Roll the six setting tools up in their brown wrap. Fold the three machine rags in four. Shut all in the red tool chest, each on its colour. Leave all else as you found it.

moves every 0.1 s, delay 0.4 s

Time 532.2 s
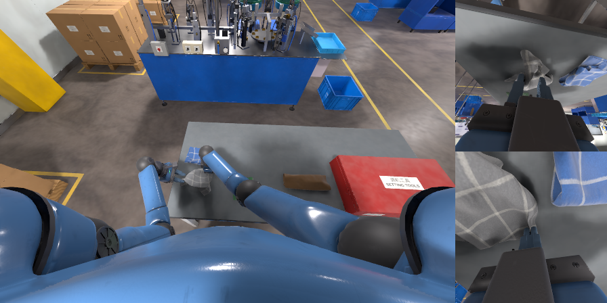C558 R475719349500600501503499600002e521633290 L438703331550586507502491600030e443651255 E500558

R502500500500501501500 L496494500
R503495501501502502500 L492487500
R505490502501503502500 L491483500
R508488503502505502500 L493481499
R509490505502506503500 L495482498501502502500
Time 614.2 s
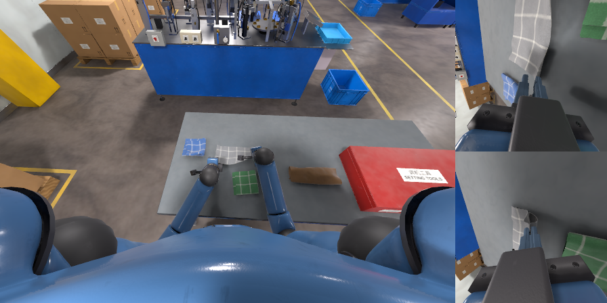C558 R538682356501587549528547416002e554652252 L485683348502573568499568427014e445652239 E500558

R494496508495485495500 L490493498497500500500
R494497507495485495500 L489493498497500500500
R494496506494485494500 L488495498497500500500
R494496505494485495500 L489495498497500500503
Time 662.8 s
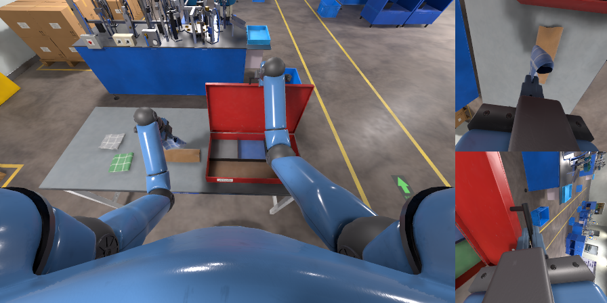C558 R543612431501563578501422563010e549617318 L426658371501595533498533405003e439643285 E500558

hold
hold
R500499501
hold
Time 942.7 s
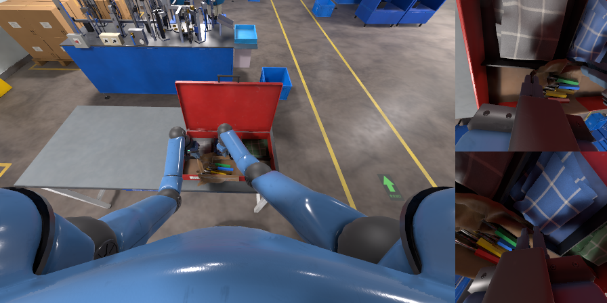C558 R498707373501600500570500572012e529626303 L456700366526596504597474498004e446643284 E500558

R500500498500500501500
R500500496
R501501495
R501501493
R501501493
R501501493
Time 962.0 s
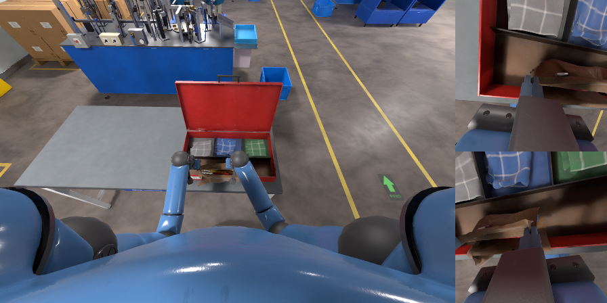C558 R508694345492595531600509501003e550651257 L456697346509595530600492497004e448652248 E500558

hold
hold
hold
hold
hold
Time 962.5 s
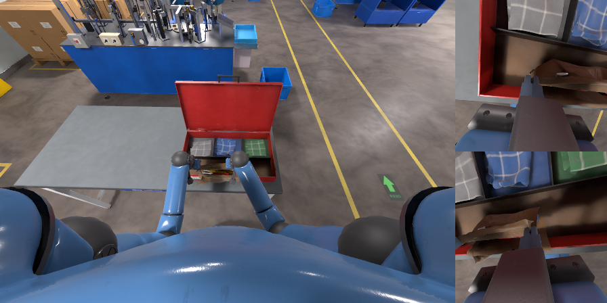C558 R508694345492595531600509501003e550651257 L456697346509595530600492497004e448652248 E500558

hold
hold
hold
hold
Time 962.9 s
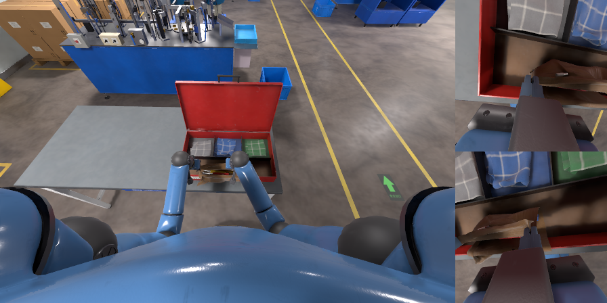C558 R508694345492595531600509501003e550651257 L456697346509595530600492497004e448652248 E500558

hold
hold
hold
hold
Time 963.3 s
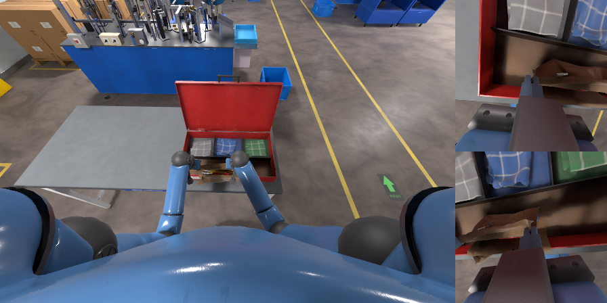C558 R508694345492595531600509501003e550651257 L456697346509595530600492497004e448652248 E500558

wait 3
R500500500498503501500 L500499499499497499500
R500500500496507503500 L501499499497492497500
R500499500495511505500 L501498499495489496500
R500499500494513505500 L501498499495487496500
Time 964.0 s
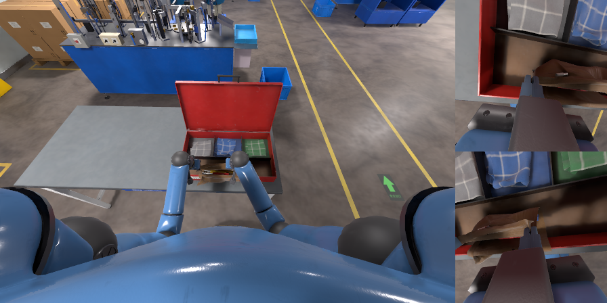C558 R508694345492595531600509501003e550651257 L456697346509595530600492497004e448652248 E500558

R501500499494514505500 L501498499494486495500
R501500499494515505500 L501499499494486494500
R500500499494514506500 L501499498494486495500
R500500499494514506500 L502499498494486495500
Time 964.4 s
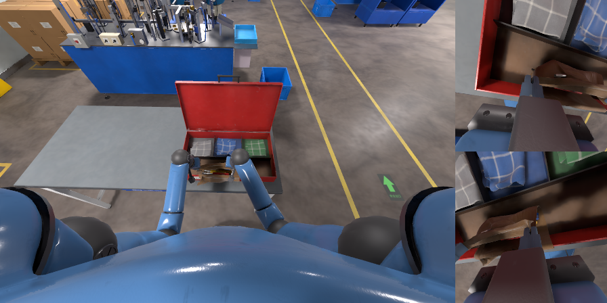C558 R508694345490596526598513488003e549651259 L457696345509596526599488510004e448652250 E500558

R501500499494514505500 L502499498494485495500
R500500499494514505500 L502499498494485495500
R499499499493514505500 L502498499495486495500
R500499499493514505500 L502498499494486495500
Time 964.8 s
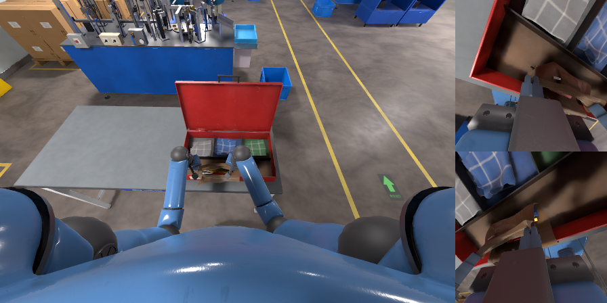C558 R508694344487597520592519466003e549650261 L457696345512597520593482532004e448652253 E500558

R500500498493514504500 L502499498493486496500
R500500498493515502500 L502500498493486497500
R500500498493515502500 L501500498493486498500
R500500498493514502500 L501500498492486498500
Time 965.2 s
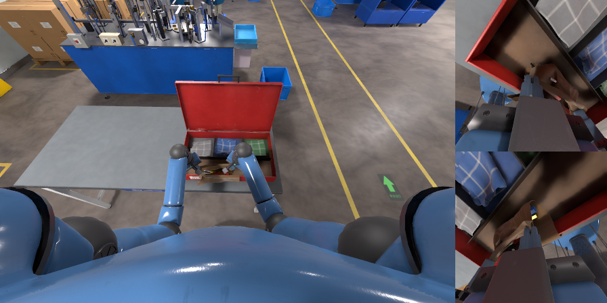C558 R508694344483598513580521444003e548650264 L458695344516598515581478554004e448651256 E500558

R499500498492514502500 L502500497492485498500
R499501497492514502500 L502500497493485498500
R500501496493514502500 L502499498493486498500
R500500496493514503500 L502499497492486498500
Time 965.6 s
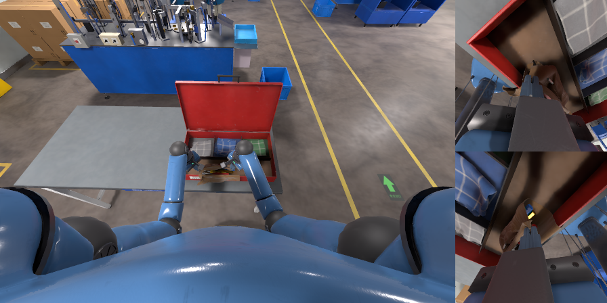C558 R508694343481598506565517426003e548649266 L459695343518598508567482572004e448651259 E500558

R500500497493513502500 L502500497493487498500
R499501498494512502500 L502500497494489498500
R499500499495509501500 L501499498495491498500
R500500499497506501500 L501499499497493499500
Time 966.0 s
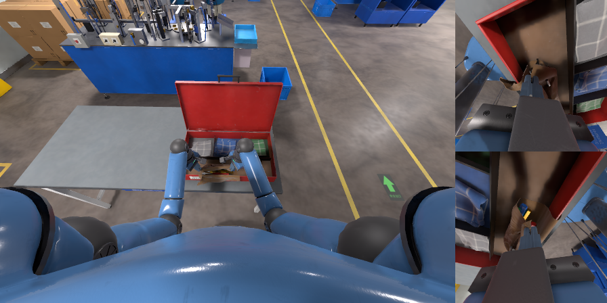C558 R508695342478598499547510412003e548649268 L460695342521598501548489587004e448650262 E500558

R500500499498503501500
R500500499499501500500
hold
hold
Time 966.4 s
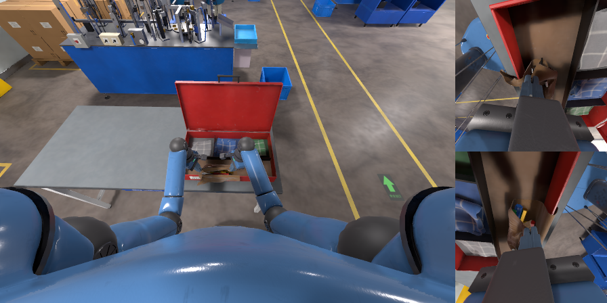C558 R507695342476597495532503405003e548648270 L460695341524597496533496594003e448650264 E500558

R501501498498502500500 L499502499497498500500
R502503497496504499500 L498504498494495500500
R503505497494505499500 L498505498493493501500
R503506497492506499500 L498506497492492501500
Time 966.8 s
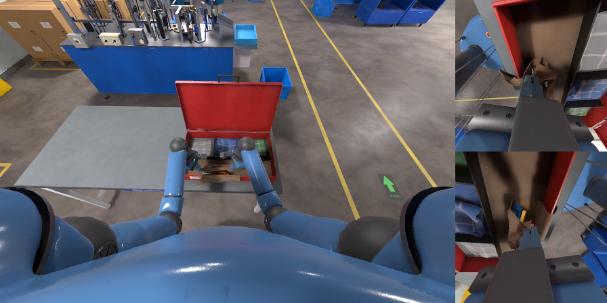C558 R507695341475597494530502405003e548648270 L461695341524597496532496595003e448650264 E500558

R502507496492507499500 L498507497491491501500
R501507496492507499500 L497507497491491502500
R501506496492505499500 L497506498491493502500
R502506497492504498500 L498506498492495501500
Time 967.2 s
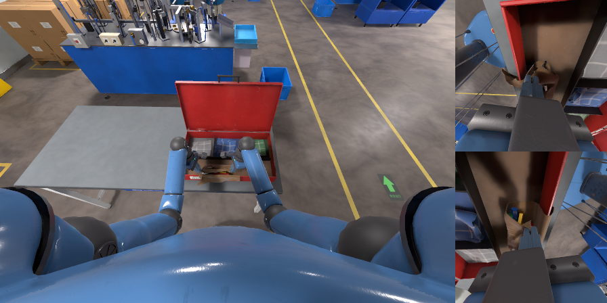C558 R508697340476596488524494403003e548648271 L460697340524596489524505597003e448649267 E500558

R502507498493503499500 L498506498494497501500
R502507498493502499500 L498506499495498501500
R502506498494501499500 L498506499496498501500
R501505499495501499500 L498506498496498501500
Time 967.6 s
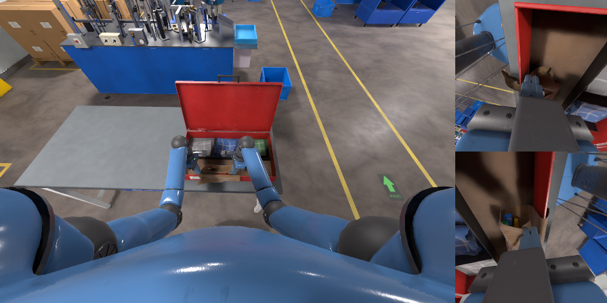C558 R508700339475595479515482403003e547647274 L459701339524595479512518598004e447648271 E500558

R501504499495501499500 L498504499497499501500
R502503499 L499503499498499500500
R502502499499500499500 L499502499
hold
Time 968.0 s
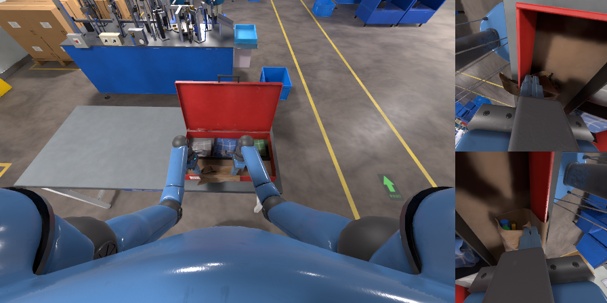C558 R509703338475592470512472405003e546645278 L459704338525593473509526596004e447647274 E500558

hold
hold
hold
hold
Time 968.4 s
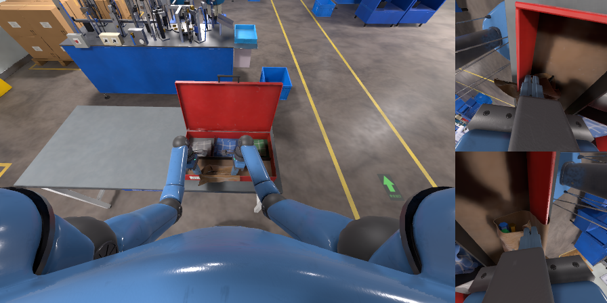C558 R509704338476591467511469406003e546644280 L459705338526592470508529596004e447647276 E500558

hold
hold
hold
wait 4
L498501499
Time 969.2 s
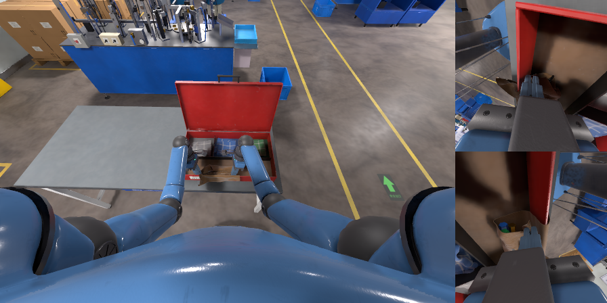C558 R509704338476591467511469406003e546644281 L459705338526592470507529596004e447647276 E500558

R501502500 L498501499499501501500
R502503500 L498502498
R502504500 L498503497499500502500
R502505499 L497504497498500502500
R503505499499500499500 L497505496
R503505499 L497505496499501501500
R502505499 L497505496
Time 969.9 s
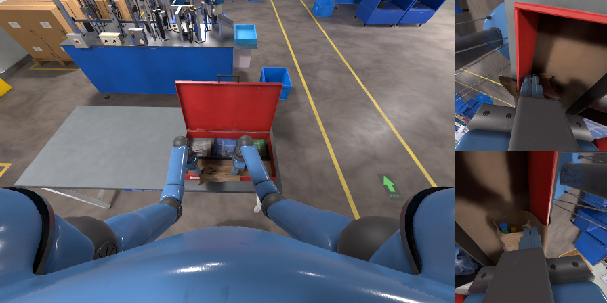C558 R509705338476591467511469406003e546644281 L459705338526592470508529595003e447646276 E500558

R501498499 L500498499500500500500
hold
hold
hold
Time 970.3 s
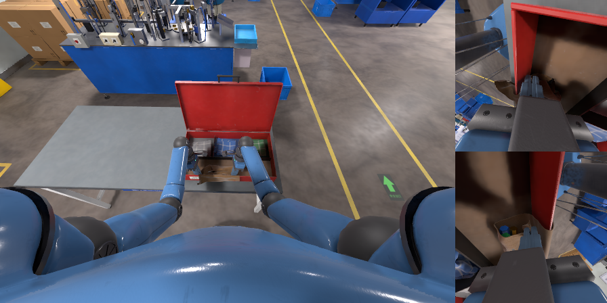C558 R509707338475591466511468406003e546644281 L459707337525592469508530595003e447646276 E500558

hold
hold
hold
hold
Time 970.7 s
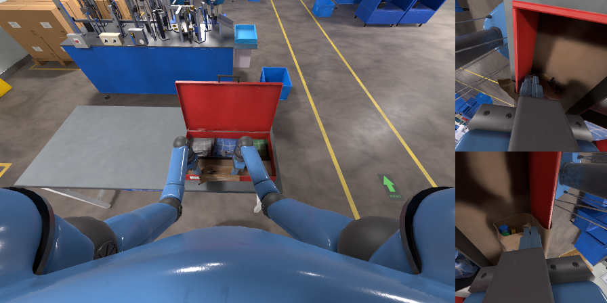C558 R509706338476591466511468406003e546644281 L459706338526592469507530595003e447646277 E500558

hold
hold
hold
hold
R503501499 L498501499
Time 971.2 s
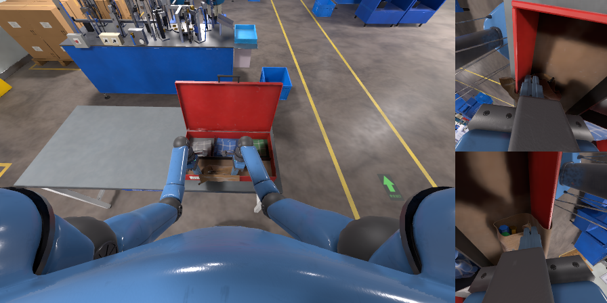C558 R509706338476591466511468406003e546644281 L459706338526591469507530595003e447646276 E500558

R503502499 L497502499
R502503499501499499500 L496503500499501502500
R503505500 L495504500
R503506500 L496505500499501502500
R504506500 L496505500
R504507499 L496505500
R500500500500500500500 L500500500500500500500
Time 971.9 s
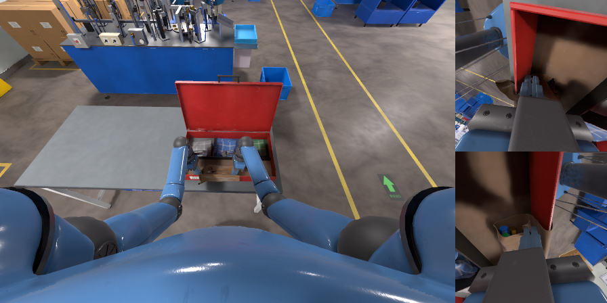C558 R509707338476591466512468406003e546644281 L459707338526591468508531595004e447646277 E500558

hold
hold
hold
hold
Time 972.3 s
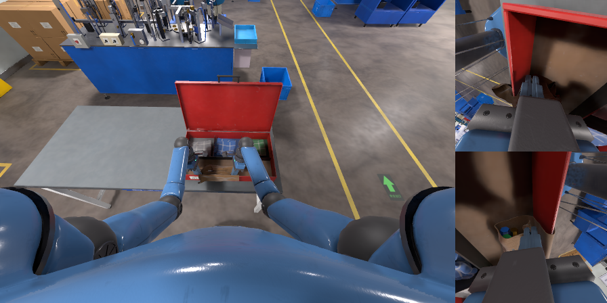C558 R509709338475591467512469406003e546644282 L459709338525591467508532595004e447646278 E500558

hold
hold
hold
hold
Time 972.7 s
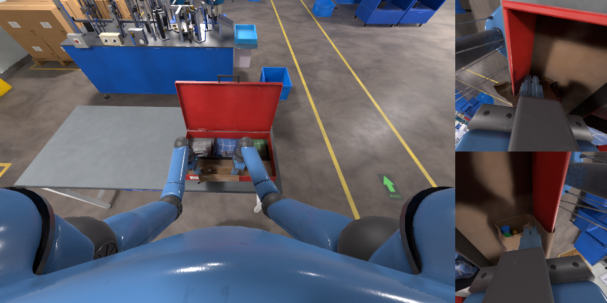C558 R509708338475591467512469406003e546644281 L459709338526591467508532595004e447646278 E500558

hold
R503500499 L499500500
R505500499 L500500501
R506501498499500498500 L500500502500500502500
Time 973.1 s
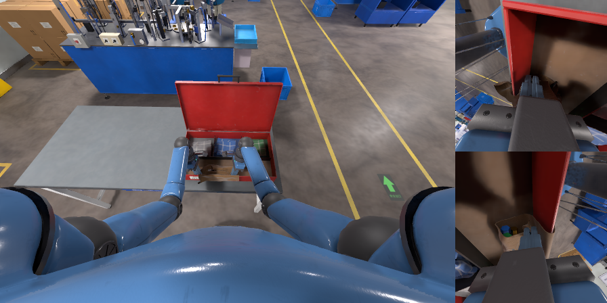C558 R509708338475591467512469406003e546644281 L459709338526591467508532595004e447646278 E500558

R506501498 L500500502
R505501499500500498500
R505501499500500498500
R504502499 L498501500
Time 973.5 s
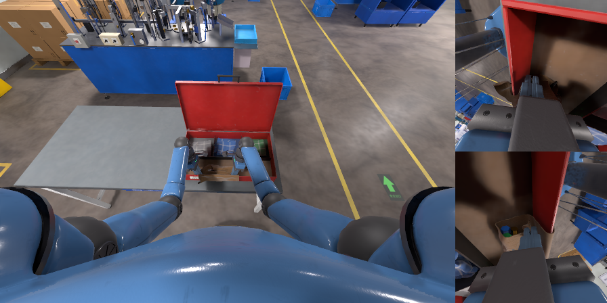C558 R509708338474591467512469406003e546644281 L459709338526591467508532595004e447646278 E500558

R504503499 L498502500
R504504500 L498503499
R504505500 L498503499
R504506500 L498504500
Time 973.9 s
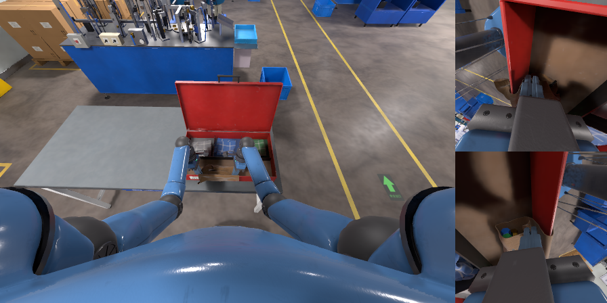C558 R510708338476591466512468406003e546644281 L460709339525591467508532595004e447645279 E500558

R503507500 L497505500
R503507499 L497505500
R503508499 L496505500
R504508499 L496504501
